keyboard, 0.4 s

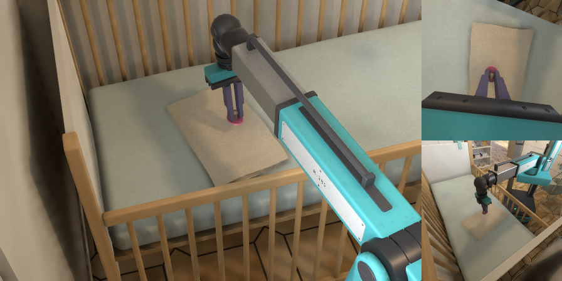R 2 1268 1232, 6 99 -12, -92 1 -40, 16. Camera 1350, -4 74 67, 100 5 0

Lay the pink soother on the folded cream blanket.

> a22 f40 w8 x4
